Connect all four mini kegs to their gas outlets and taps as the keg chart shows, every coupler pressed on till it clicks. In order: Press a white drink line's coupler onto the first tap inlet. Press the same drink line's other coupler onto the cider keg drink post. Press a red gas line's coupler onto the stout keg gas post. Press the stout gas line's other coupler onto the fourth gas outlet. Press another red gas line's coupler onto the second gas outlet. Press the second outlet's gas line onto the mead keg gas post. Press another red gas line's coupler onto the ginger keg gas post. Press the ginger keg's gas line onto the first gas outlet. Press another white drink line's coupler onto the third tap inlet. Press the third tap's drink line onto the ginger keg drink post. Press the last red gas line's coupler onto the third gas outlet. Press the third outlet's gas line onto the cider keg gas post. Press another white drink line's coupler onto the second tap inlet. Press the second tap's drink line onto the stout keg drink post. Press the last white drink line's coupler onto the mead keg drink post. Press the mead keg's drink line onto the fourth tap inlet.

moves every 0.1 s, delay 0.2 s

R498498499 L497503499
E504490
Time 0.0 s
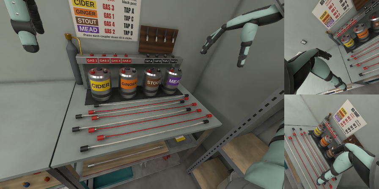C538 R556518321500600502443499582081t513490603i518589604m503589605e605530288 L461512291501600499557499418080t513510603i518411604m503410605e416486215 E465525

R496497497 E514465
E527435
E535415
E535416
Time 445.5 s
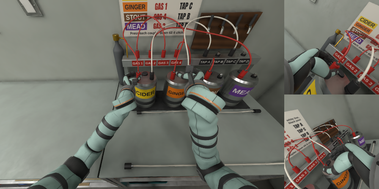C545 R537559339460527588591502541032t513517605i518561605m503561605e555612263 L492579362567511573574499432016t513474604i519446605m504445605e435612263 E500532

L498500498t500501500i501500500m500499500
Lt500501500i501499500
L499501498t500501500i501498500m500498500
Lt500501500i500498500m500498500
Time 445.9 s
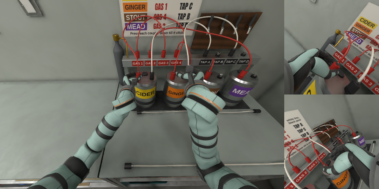C545 R537559339460527588591502541032t513517605i518561605m503561605e555612263 L492579362568510573573499432020t513477604i519444606m504444605e435612263 E500532

Lt500506500i500495500m500494500
Lt500507500i499493500m500494500
Li499495500m500496500
Li499499500m500499500
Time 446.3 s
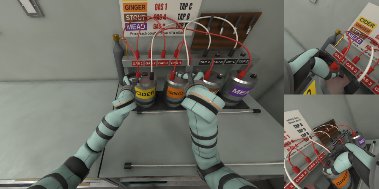C545 R537560339460527588591502541032t513517605i518561605m503561605e555612263 L492579362568511573573499432029t513481604i519439606m504439605e435612263 E500532

L498500498t500501500
L495499495
L491498491
L487496486
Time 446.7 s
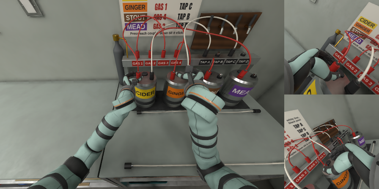C545 R537560339460527588591502541032t513517605i518561605m503561605e555612263 L491579361568511573573499432033t513484604i518437606m504437605e435612263 E500532

L483494481e496499501
L479494477
L478494474499500500500
L480494474498499501500e498501498
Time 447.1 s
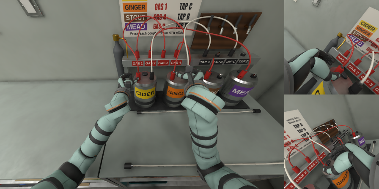C545 R537560339460527588591502541032t513517605i518561605m503561605e555612263 L485576354568511573573499432033t513484604i518438606m504437605e430615258 E500532

L484492476497498502500e497497505
L486492478495498504500e499493511
L487492480493497506500e507492513
L490491484492497506500e511490517
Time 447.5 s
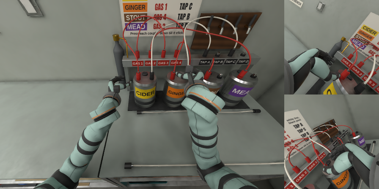C545 R537559339460527588591502541032t513517605i518561605m503561605e555612263 L477573344565517574575498434033t513484604i518438606m504437605e426617255 E500532

L493491487493497505500e510488520
L494494491496498504500
L496496494497499502500
hold
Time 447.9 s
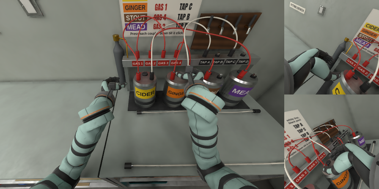C545 R537560339460527588591502541032t513517605i518561605m503561605e555612263 L474570338561529574578498437033t513484604i518438606m504437605e427615258 E500532

hold
hold
B500497500
B500487500
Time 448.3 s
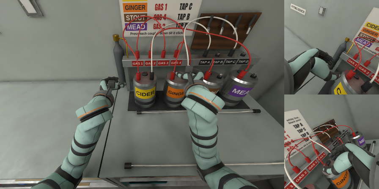C545 R537560339460527588591502541032t513517605i518561605m503561605e555612263 L474570338560530574578498437033t513484604i518438606m504437605e429615258 E500532

B500474501
L503500499500500501500 B500461502
B500450503
B500442502
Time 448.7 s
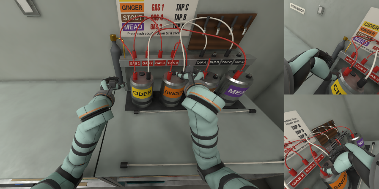C545 R538559339461527588591501541032t513517605i518561605m503561605e558612264 L475570338560530574578498437033t513484604i518438606m504437605e431615259 E500532

B499439500
B498439499
B498443499
B497449499
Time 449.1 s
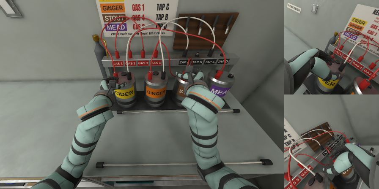C545 R537560340460527588591502541032t513517605i518561605m503561605e554612264 L473570338560531574578498437033t513484604i518438606m504437605e428615259 E500532

B497457500
B499468500
B500481499
hold
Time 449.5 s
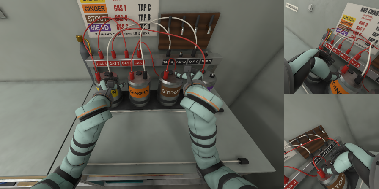C545 R536560340460527588591502541032t513517605i518561605m503561605e553612265 L472570338560531574578499438033t513484604i518438606m504437605e426615259 E500532

hold
hold
hold
hold
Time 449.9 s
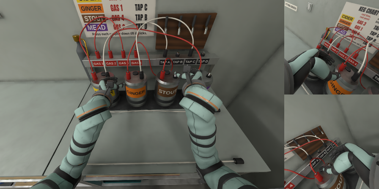C545 R536559340460528588591501541032t513517605i518561605m503561605e555612264 L473570338560530574578498438033t513484604i518438606m504437605e429615259 E500532

hold
hold
hold
R499499497499499499500t500499500m500501500 L498500498500501501500t500499500i500502500e502492511
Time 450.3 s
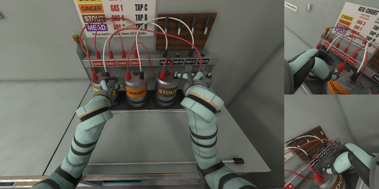C545 R537560340460527588591502541032t513517605i518561605m503561605e555612264 L473570338560531574578498438033t513484604i518438606m504437605e428615259 E500532

R500499497498498497500 L499499498499501503500t500494499i500505499m500502499e499490514
R499500499498497495500 L498499498498501504500t500498500i500501500m500502500
R499500499497496494500 L497500498498503505500t500495500i500503500m500502500
R500500499495495492500 L496501498497503507500t500502500i500499500
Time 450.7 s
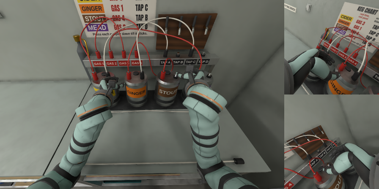C545 R538560339459531586590499543033t513517605i518561605m503562605e556612265 L473570338559534573577501437028t513480604i518441605m504439605e427614261 E500532

R500500499495495491500 L495501498497503507500t500502500i500499500
R501500499495495491500 L496501498497503507500
R502500499494494491500 L496500498497503508500
R503501499494494492500 L496500498496504508500
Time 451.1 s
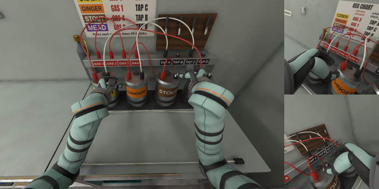C545 R539560339457542580586492550033t513517605i518561605m503562605e558610267 L472570338559544568574506433029t513482604i518440605m504440605e426613262 E500532

R503501499495494492500 L495501497496504507500e500489514
R504501499495494491500 L495501497497503507500
R504502499495495491500e527495501 L494501498497503507500
R505502499495495492500 L494501497497503507500
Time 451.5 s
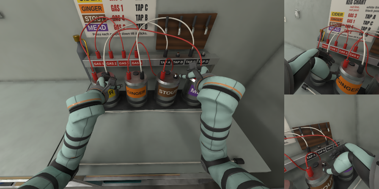C545 R542561339457554572579485559033t513517605i518561605m503562605e560608269 L470571337556554563569511429030t513482604i518440605m504440605e424611264 E500532

R506502499494494492500 L494501497497503507500
R507502499494494491500 L494502497497503507500
R507502500495494491500 L494502496496504508500
R508503499495495492500 L493501497496504508500
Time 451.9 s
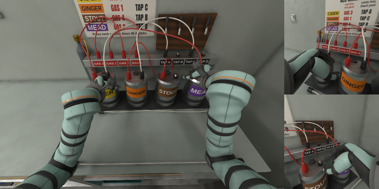C545 R546563340459565563572481567033t513517605i518561605m503562605e564605271 L468572336552563558564516425030t513482604i518440605m504440605e423610266 E500532

R508503499494495492500 L494502498497503507500
R507503499494494491500 L493503497497503507500
R507503499495494491500 L492503497497503507500
R509504499495495492500 L492502497497503507500e498489511
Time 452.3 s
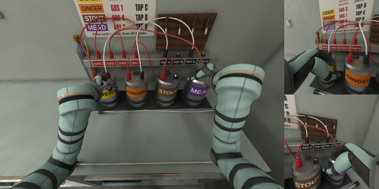C545 R551565340463575554563478574033t513517605i518561605m503562605e569603272 L465573336547572551558519421030t513482604i518440605m504440605e422608267 E500532

R510504499494495492500 L493502496496503507500
R510504498494494492500e528493495 L493502496496503507500
R510503497494494492500 L492503497497504507500
R511504497494494492500 L491504498497504507500
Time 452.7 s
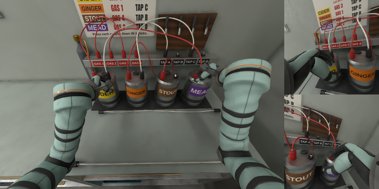C545 R556567340469583545554476581033t513517605i518561605m503562605e576600272 L462574335540579546552521417030t513482604i518440605m504440605e421607268 E500532

R510504498494494492500 L490505498497503507500
R510505498495495491500 L488507498497503507500
R511505497495495491500 L487509498496503507500
R511505497494494492500 L485511498496503508500
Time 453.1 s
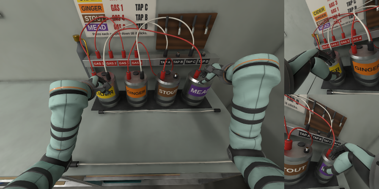C545 R563570340477590536543477587033t513517605i518561605m503562605e582598271 L458577334533586540545523414030t513482604i518440605m504440605e417606268 E500532

R511505498494494492500 L484512498497503508500
R511506498494495492500e517495493 L484513499497503507500e485491502
R511506497495495492500 L483514499496504507500
R512507497495495492500 L483515499496504507500
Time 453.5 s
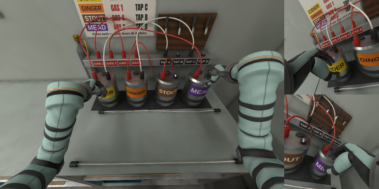C545 R570574341486595526533479592033t513517605i518561605m503562605e588595269 L451582334524591534538524411030t513482604i518440605m504440605e409606265 E500532

R513508498495495492500 L483516499497503507500
R514510498496496494500 L484517499497503507500
R516512498497497495500 L484517500497503507500
R520515498497497496500 L485517501497503507500
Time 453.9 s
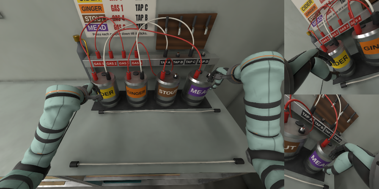C545 R577578341496598519524482596033t513517605i518561605m503562605e593594266 L444589335514595528530523407030t513482604i518440605m504440605e401605261 E500532

R523517498497497496500 L486517501497503507500
R524520498497498496500 L487518501497503507500
R524522498497498496500 L489519502497503507500
R524524499497497496500 L492518503497503507500
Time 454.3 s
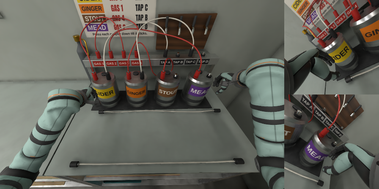C545 R588587341501599515518486597033t513517605i518561605m503562605e598596260 L438597336504597523523522405030t513482604i518440605m504440605e395604257 E500532

R523525500498497495500 L495517503497503507500
R520525500498497495500 L496518503497503507500
R517525500497497495500 L496519503497503507500
R513525501496497494500e497503500 L496520503497503507500
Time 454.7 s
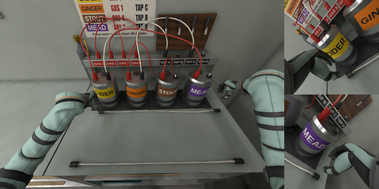C545 R600598342508599511513488599033t513517605i518561605m503562605e601599254 L436605337494598518516519403030t513482604i518440605m504440605e393603256 E500532

R510525501496496493500 L496521504497503507500
R508527501495495493500 L496522504497503507500
R507529501495495492500 L497522504497503507500
R505527500496496493500 L497520503497503506500
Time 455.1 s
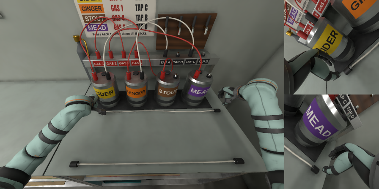C545 R606610343517598505505494600033t513517605i518561605m503562605e601600251 L434614340483598514509516402030t513482604i518440605m504440605e392602256 E500532

R503522500497496495500 L497517503498503505500
R501516499498497496500 L497513502498502504500
R500510497499498497500 L498509500e512497516
R499504497 L499504499500500501500
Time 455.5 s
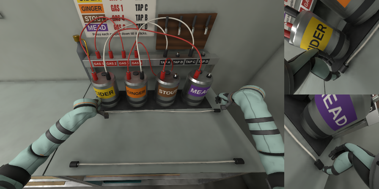C545 R609621343526597501499499600033t513517605i518561605m503562605e601602249 L433621342475596511504513401030t513482604i518440605m504440605e392602257 E500532

hold
hold
L498501499500500499500
hold
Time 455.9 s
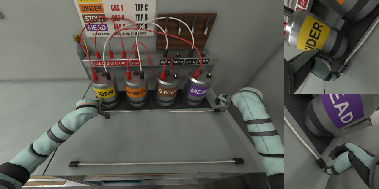C545 R609622343527596501499500600033t513517605i518561605m503562605e601602249 L434622342474596511504513401030t513482604i518440605m504440605e392601257 E500532

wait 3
R499499498 L499501498
L499502498
R499499498
hold
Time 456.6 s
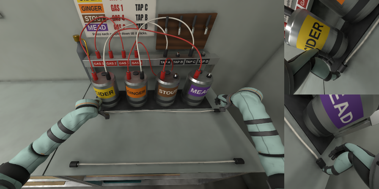C545 R609622343527596501499500600033t513517605i518561605m503562605e601602249 L434622342474596511504512401030t513482604i518440605m504440605e392601257 E500532

hold
hold
R498502498 L498503500
R497506498 L499506501
R496509497 L499510501501500500500
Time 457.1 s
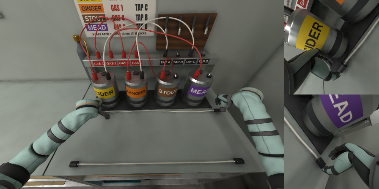C545 R610622343527596501499500600033t513517605i518561605m503562605e601602249 L434622342474596511504512401030t513482604i518440605m504440605e392601257 E500532

R495511497 L499513500502500499500
R495513497 L499514501502500499500
R496512497 L499513501502500500500
R497508498 L499510500
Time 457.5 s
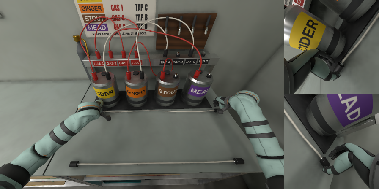C545 R609627343527596501499500600033t513517605i518561605m503562605e600604247 L434627343475596513504514401030t513482604i518440605m504440605e392602256 E500532

R497505499 L499507500
hold
hold
Lm500499500
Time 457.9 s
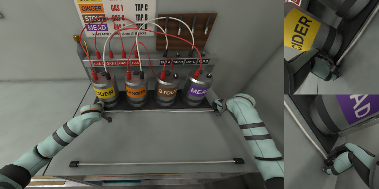C545 R608630343527596501499500600033t513517605i518561605m503562605e599605247 L434630344474596514503515401030t513482604i518440605m504440605e393603256 E500532

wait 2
R498500498t500506500i500496501m500495500 L498502500t500496500i500505500m500504500
L499503501
Rt500506500i500495500m500495500 Li500505500m500505500
Rt500505500i500493500m500495500 Lt500496500i500506500m500504500
Rt500505500i500493500m500495500 Lm500504500
Rt499500500i500499500m500497500 Lt500501500i500507499m500505500
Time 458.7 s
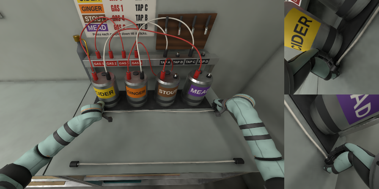C545 R608630343527596501499500600022t513523605i518557606m503557605e599605247 L434630345474596514504516401022t513478604i517443606m503445605e393603256 E500532

Rt500507498i499496498m500499499 Li500509499m500499500
R499500498t501513496i499492497m500497498 Lm500499500
Rt502518494i499489496m500495498 Li500508499
Lt500499500i500505499m500501500
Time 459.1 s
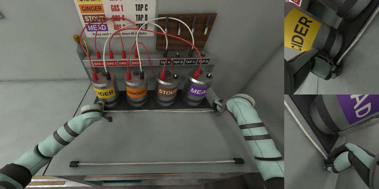C545 R608630343527596501499500600019t513523605i518554605m503555605e599605247 L434630345474596515504516401021t513479604i517445606m503446606e393603256 E500532

Ri500489496m500494498 Lt501493499i500509497m500503499
Lt501487497i500512496m500505498
Lt501483496i500515495m500506498
hold
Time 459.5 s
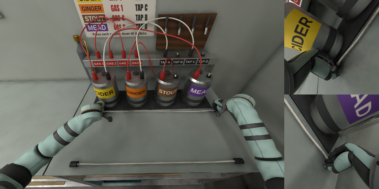C545 R608631343527596501499500600017t513525604i518554605m503555605e599605247 L434630345474596515504516401019t513478604i517447606m503447605e393603256 E500532

L498504497i500515495
L498503494498500500500
L498503492496500500500t501485495
L498502492495500499500t502486496i499513496
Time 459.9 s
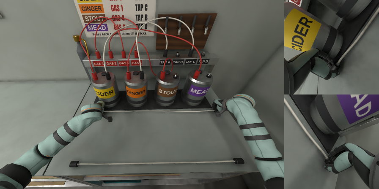C545 R608631343527596501499500600017t513525604i518554605m503555605e599605247 L434630344474596514504516401017t513477604i518447606m503447605e393603256 E500532

L498502492495499499500t502484495i498514495
L498502494497499500500
hold
Li500514495
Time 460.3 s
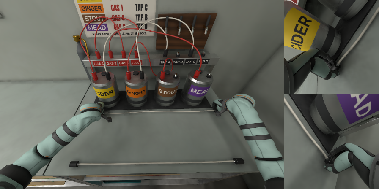C545 R608630343527596501499500600017t513525604i518554605m503555605e600605247 L434630341475596508504510401017t512477604i518448606m503447605e393604256 E500532

hold
Lt502486496i500512496
Lt502489497i499510497m501503499
Lt502492498i499509497
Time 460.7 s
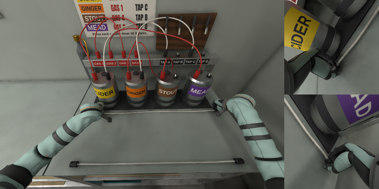C545 R608630343527596501499500600017t513525604i518554605m503555605e600605247 L434630341474596508504509401017t512477604i518448606m503448605e393604256 E500532

Lt501493499i499508498m500502500
L498503498t501494499i500507498
L499504498t501495499i500506499m500501500
L499505498
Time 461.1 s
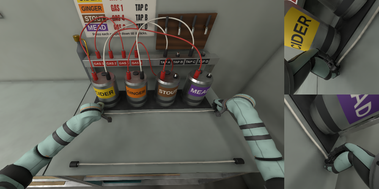C545 R608630343527596501499500600017t513525604i518554605m503555605e600605247 L434630341474596508504509401018t513478605i517448606m504447605e393604256 E500532

Lt501495499i500505498
Lt501496499
hold
hold
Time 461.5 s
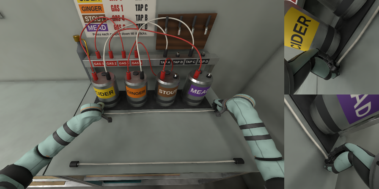C545 R608631343527596501499500600017t513525604i518554605m503555605e599605247 L434630341474596508504509401018t512478604i518448606m504447605e394604256 E500532

Lt502494499
Lt502489498i499508498m500503499
Lt503484496i499512497m500505498
Li499512496
hold
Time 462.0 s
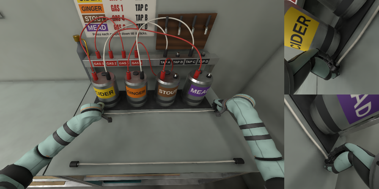C545 R608630343527596501499500600017t513525604i518554605m503555605e600605247 L434630341474596508504509401018t512478604i518448606m504447605e394604256 E500532

hold
R496495496t500515495i499490497 L498499495500500499500
R493489492500501501500 L499493492500499498500
R490482488501502503500 L499485490501498497500t502487497i500510497m500503499
R488477486502502504500t501514496m501495498 L500479487502498496500t502489497i500508497m500502499
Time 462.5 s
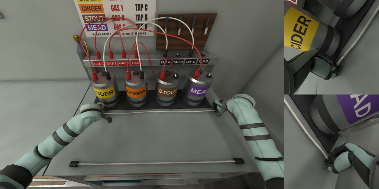C545 R608629342527596501499500600017t513525604i518554605m503555605e600605246 L434629340475596508504509401017t513478604i517448606m503448605e393604255 E500532

R487475487503502504500 L500477487503498495500e510499511
R487475489503503505500 L500477490503497494500t501487496i499510497m500503499
R486477491503505507500 L499478493504496493500t501485496
R486479493504506508500 L499480494504495492500i499511497m500504499
